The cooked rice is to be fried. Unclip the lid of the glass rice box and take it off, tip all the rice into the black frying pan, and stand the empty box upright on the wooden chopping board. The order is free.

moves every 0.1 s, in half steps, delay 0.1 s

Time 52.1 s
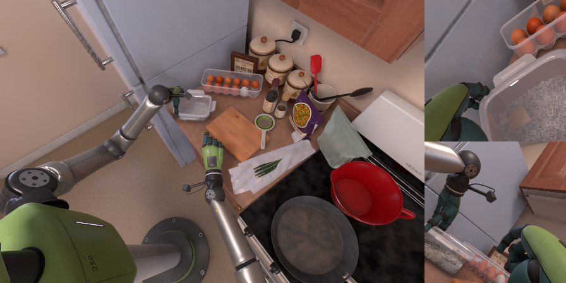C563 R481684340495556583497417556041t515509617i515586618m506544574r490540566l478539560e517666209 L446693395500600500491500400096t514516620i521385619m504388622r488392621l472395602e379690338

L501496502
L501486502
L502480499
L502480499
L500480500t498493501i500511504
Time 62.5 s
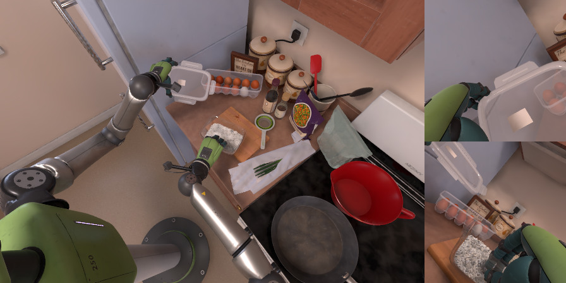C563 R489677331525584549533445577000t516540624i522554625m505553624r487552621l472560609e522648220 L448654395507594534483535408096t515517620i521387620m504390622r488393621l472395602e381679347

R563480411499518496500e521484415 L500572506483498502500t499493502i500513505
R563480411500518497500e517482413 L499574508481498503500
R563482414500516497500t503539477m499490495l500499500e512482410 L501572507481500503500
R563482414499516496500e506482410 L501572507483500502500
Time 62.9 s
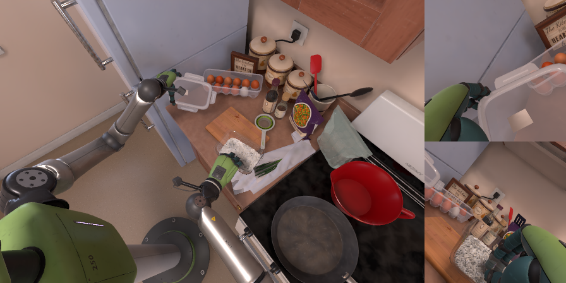C563 R502673312532584545542445573000t516540624i522554625m505553624r487552621l472560609e526644201 L448670396504598521484522404096t515517620i521386620m504390622r488393621l472395602e379684344

R563480411499518496500e501480406 L500574506483498502500
R561480415500518497500t503539477m501491496e496478408 L500572506483498502500
R561482415500516497500e489478406 L500574506481498503500
R561482415499516496500e484478405 L501568507484498503500
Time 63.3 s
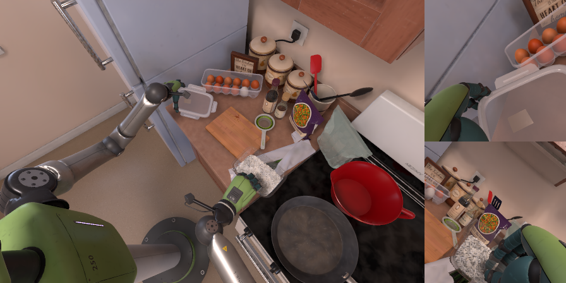C563 R516670293538584539550446567000t516540624i522554625m503552625r487552621l472559608e526640181 L448687397502600508484508402096t515517620i521386620m504390622r488393621l472395602e378688340

R562480416498514494500e479476409 L501550504491498502500
R561482421495512491500e473476415 L498532501497500500500
R561484423489510488500 L499524498
R559488430485506486500 L500522500
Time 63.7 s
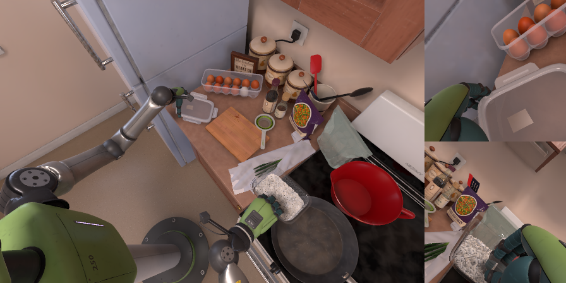C563 R530667274544584532556446563000t516540624i522554625m504553625r487553621l472559609e521635161 L448698398500600500485500401096t515517620i521386620m504390622r488393621l472395602e378690338

R560488435481502485500 L500524500
R561488433479502482500 L500524500
R560488435477502480500t502538477m501491494l500499500 L500522500
R558488436476500481500 L500522500
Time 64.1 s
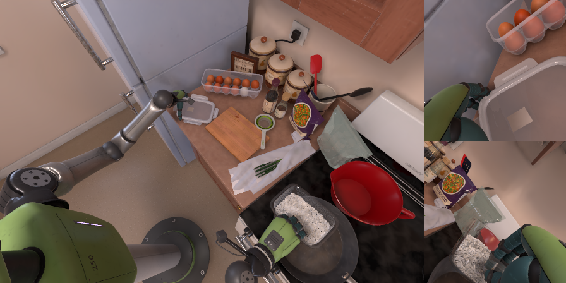C563 R543665259553582519552450569000t516540624i522554625m504553625r487553621l472559609e514631147 L448704398500600500485500401096t515517620i521386620m504390623r488393621l472395602e376692336

R558488436476500481500 Lt498493501
R555490441479500482500 L500504500
R534492465
R511496488498500494500
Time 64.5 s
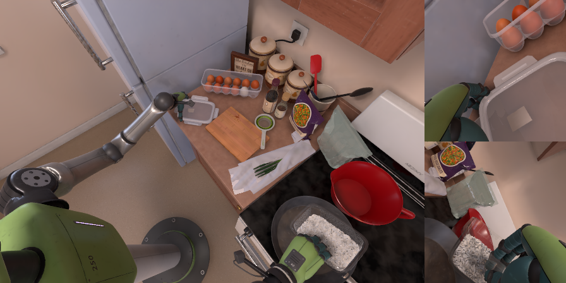C563 R556663244563577504547458578000t516540624i522554625m504553625r487553622l472559609e508629138 L448706398500600500485500401096t515517620i521386620m504389622r488393621l472395602e376693335

R497496500
Rt501538478r501493497l501498500
hold
R498496501
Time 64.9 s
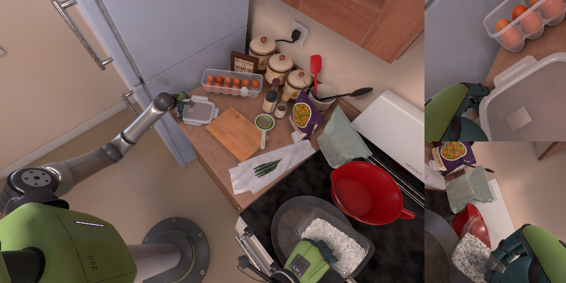C563 R558663242564576503546458578000t516540624i522553625m504553625r487554622l472560609e507628136 L448706398500600501485501401096t514517620i521386620m504389622r488393621l472395602e376693335

hold
R497498503
Rl501497499
hold
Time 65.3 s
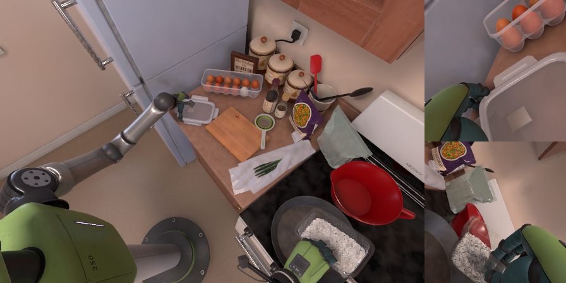C563 R557663243564577503546458578000t516540624i522553625m504553625r487553622l473559609e507628137 L448706398500600501485501401096t514517620i521386620m504389622r488393621l472395602e376693335

R500496500
hold
hold
hold
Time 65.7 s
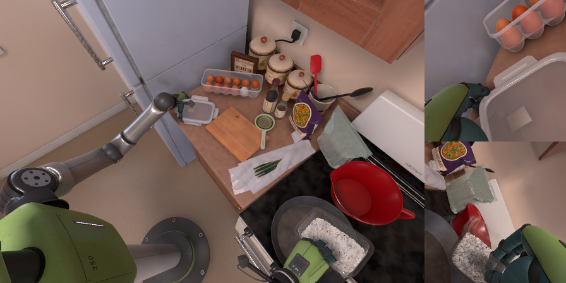C563 R558663243564577503546458578000t516540624i522553625m504553625r487553622l473559609e507628137 L448706398500600501485501401096t514517620i521386620m504389622r488393621l472395602e376693335

hold
R500496500497500497500 Lt499494501i500512504
R508498493491500492500 Lt500497501i500506502m500501500
R515498487485500486500 Lt500501500i500499500m500499500
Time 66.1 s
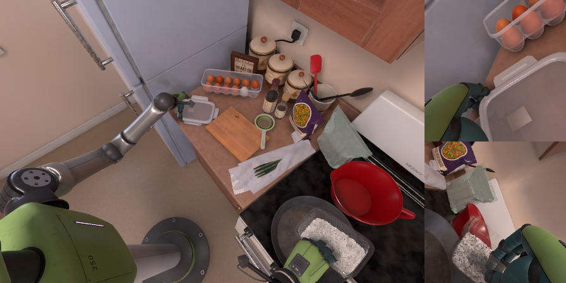C563 R558663242564576502546459579000t516540624i522553625m504553625r487553622l473559609e507628137 L448706398500600501485501401096t514517620i521386620m504389622r488393621l472395602e376693335

R517500483480500483500 Lt500501499i500499499m500499499r500499499l500499499
R517502483480500483500 Lt500502499i500499499m500498499r500498499l500498498
R517502483480500483500 Lt499502499i500499499m500497498r500497498l500496497
R518502481480500483500 Lt500503499i500497498m500496498r500496498l500497498
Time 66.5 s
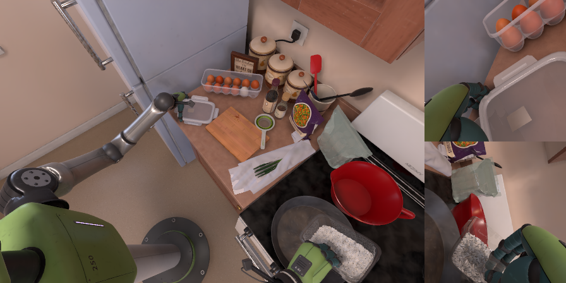C563 R562664239571570492542466584000t516540624i522553625m504553625r487553622l473559609e507629137 L448706398500600501485501401096t514519619i521384619m504388621r488392621l472396603e376693335

R518502481480500483500t500538478r502492496 Lt501509495i500492494m500489493r500489493l499486489
R517502483480500483500 L500496500t502508496i500494495
R517500486480500483500 L500482500t500506497m500494496r500491494
R514500488480500483500 L500468500t500502498r500494496l499494495
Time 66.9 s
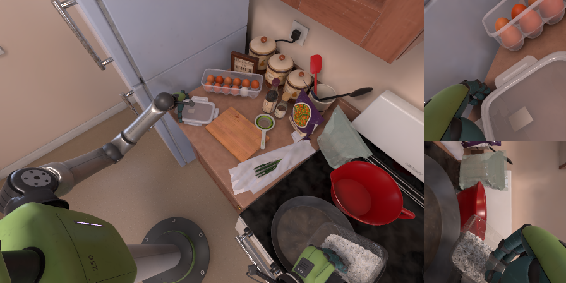C563 R566665234578559481539476589000t516540624i522553625m504553625r488554622l473559609e508629137 L448706398500600500485500401096t515527615i521378614m504379616r488382615l472387596e376693335

R509502492480500483500r501493497l502497499 L497460500
R506500498480500483500 L496458498l499496497
R503500500480500483500 L491452487510506499500i500501500
R500500503480500483500e514498519 L485446473520510496500
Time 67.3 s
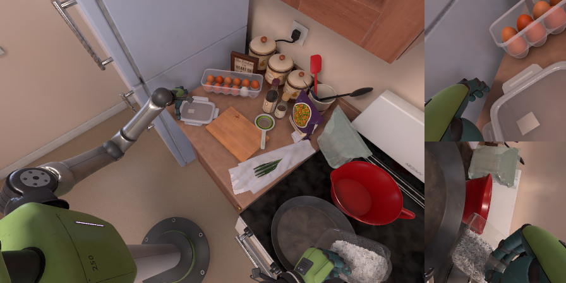C563 R569665232584547473537487592000t516540624i522553625m504553625r488554622l473559609e509630139 L448698398500600500485500401096t515528614i521377613m504377615r487377611l472382591e377691337

R498498504480500483500 L480442467526512493500
R501496504481500485500t501538478i498480489m500490495r501491496l501497499 L479444470525512492500
R501502504480500486500 L479444470523512493500
R500500503481502485500 L481444469524512495500e459498504
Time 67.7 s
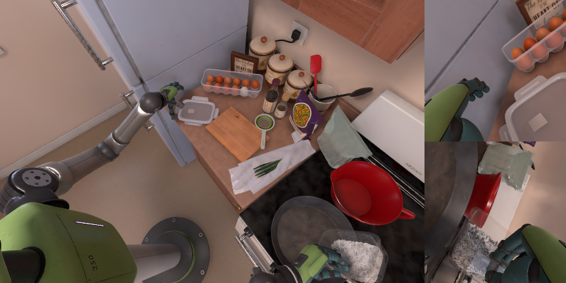C563 R569665232588533467536498593000t515540624i521551624m504553625r488555623l473560609e512630143 L444686392506598518477518404096t515528613i521378613m504377615r487377611l471381590e369692337

R500498506483500483500 L481444469524514495500
R498500507481500485500i499483491m501491495r501489495 L478444469524514495500
R497500508481500485500 L478444469523512493500
R495498510481500485500 L481448472522512494500
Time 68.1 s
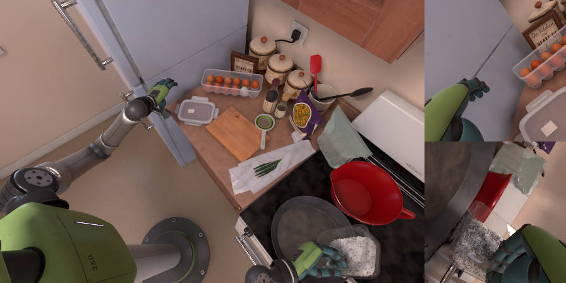C563 R570665233591518462537508593000t514539624i520550624m503553625r488556623l473559609e515631147 L440673386513593535469537412096t515528613i521378613m504377615r487377611l471381590e360692337

R495496510483500486500 L490468482513508497500
R494498511483500486500t507541475i497481490m502489494r501491496l500499500
R495498512484500485500
R495498512484500485500
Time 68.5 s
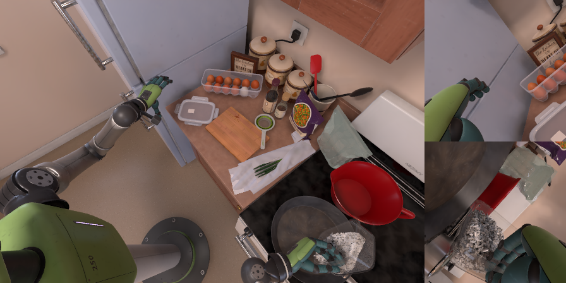C563 R569664235592504461538519591000t514539624i522550624m503553625r487556623l473559609e517633151 L438666382518588543466547419096t515528613i521378613m504377615r487377611l471381590e356691337

R494496511483500486500
R494498511483500486500
R494498511483500486500
R494498511483502486500
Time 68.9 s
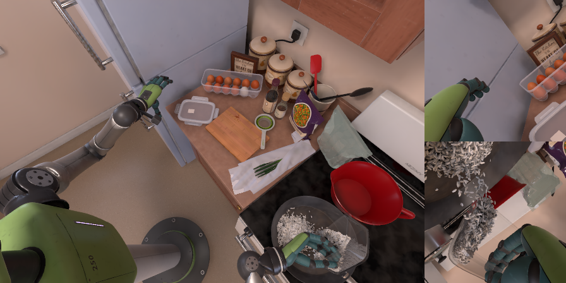C563 R568664238592489461540527587000t515539624i522550624m505554625r487556623l473560609e519635156 L438666382518588543466547419096t515528613i521378613m504377615r487377611l471381590e356691337

R495496510481502485500
R495496512481500485500
R493498514480500483500e510500523
R492496515477500483500
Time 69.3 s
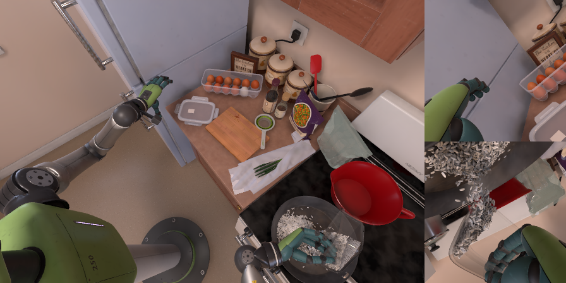C563 R566663241589472464544537582000t515539624i522550624m505554625r487556623l473559609e522636162 L438666382518588543466547419096t515528613i521378613m504377615r487377611l471381590e356691337

R492494515477500483500
R492494515476500481500
R492494515476500481500
R490492516476500481500
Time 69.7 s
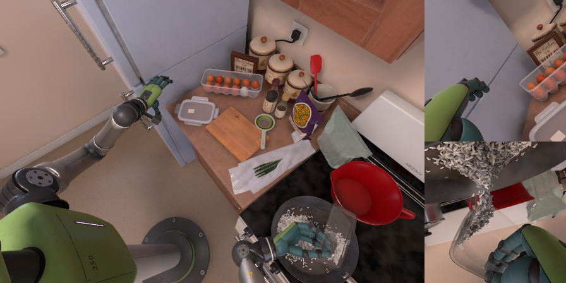C563 R565661244585457470549545575000t515539624i522551624m505554625r487556623l473559609e523637166 L438666382518588543466547419096t515528613i521378613m504377615r487377611l471381590e356691337

R492492515476500481500
R492494515477500483500
R495496507485500489500
R498496501
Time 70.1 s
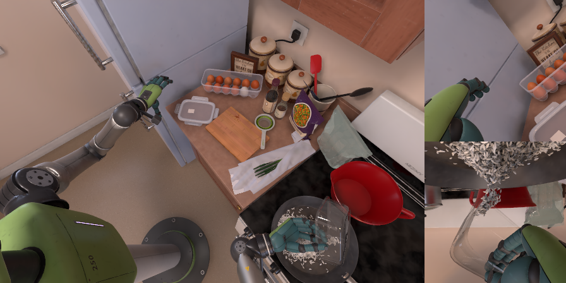C563 R562660248579442480555552565000t515540624i522551624m505553625r487555623l473558609e524638170 L438666382518588543466547419096t515528613i521378613m504377615r487377611l471381590e356691337

hold
hold
hold
hold
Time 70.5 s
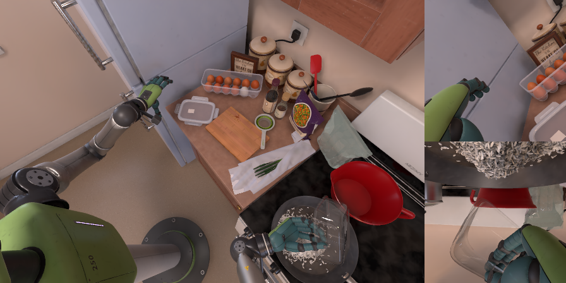C563 R562660248578441481555553564000t515540624i522551624m505553625r487555623l473558609e524638170 L438666382518588543466547419096t515528613i521378613m504377615r487377611l471381590e356691337

Rr501493497l500499500
hold
hold
hold
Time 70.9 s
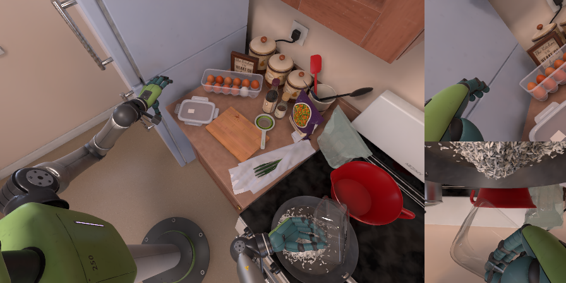C563 R562660248578441481555553564000t515540624i522551624m505553625r487555623l473558609e524638170 L438666382518588543466547419096t515528613i521378613m504377615r487377611l471381590e356691337

hold
hold
R490476506519500510500e502488506
R482454513535500522500
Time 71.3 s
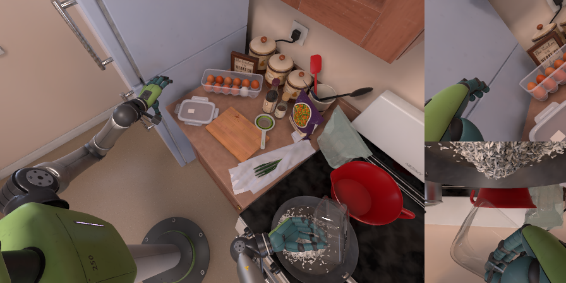C563 R562660248578441481555553564000t515540624i522551624m505553625r487555623l473558609e524638170 L438666382518588543466547419096t515528613i521378613m504377615r487377611l471381590e356691337

R476444515541500525500
R478448514541500525500
R478452517544500526500
R476458521544500526500
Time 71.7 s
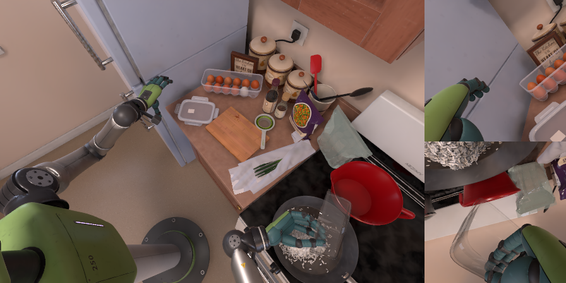C563 R558650250587464468546543578000t515539624i522551624m505553625r487556623l473558609e525634171 L438666382518588543466547419096t515528613i521378613m504377615r487377611l471381590e356691337

R474474528542500527500e507492523
R474488534546500529500e507496529
R472502538549500529500
R472508541548500530500
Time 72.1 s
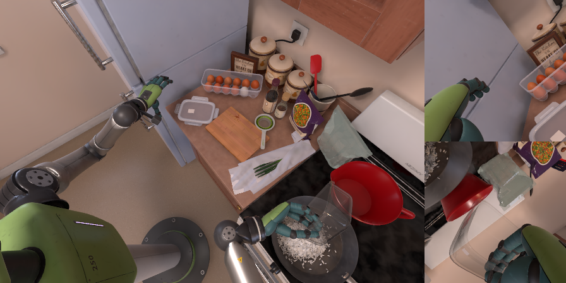C563 R553646256592496461539524589000t515539624i522551624m505553625r487556623l473558609e526633175 L438666382518588543466547418096t515528613i521378613m504377615r487377611l471381590e356691337

R472512541548500530500
R473510539548500530500
R473512539549500532500e500516516
R473512539549500529500i497480489l500497499e499516511
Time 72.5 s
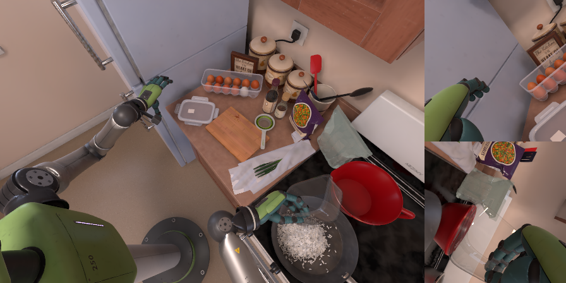C563 R547650265588531466537499593000t515539624i522551624m505553625r487556623l473559609e527637181 L438666382518588543466547419096t515528613i521378613m504377615r487377611l471381590e356691337

R472510541549500529500e499520508
R473512539548500530500
R473514542546498529500
R468516549541496525500t505540476i497477488r500494498
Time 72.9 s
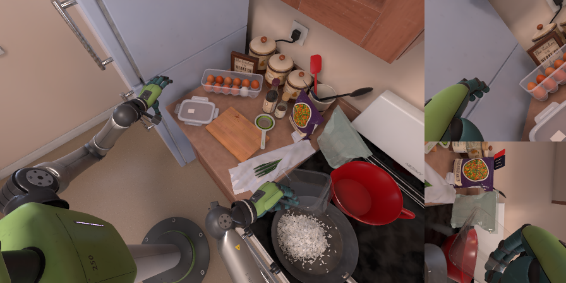C563 R540654275577561482540475588000t516540624i522552625m505553625r488555622l473558609e527641184 L438666382518588543466547419096t515528613i521378613m504377615r487377611l471381590e356691337

R463520561533496522500
R459524575527494519500i497475486e495530552
R456526583523492514500e493530562
R453526589520492514500e488532569
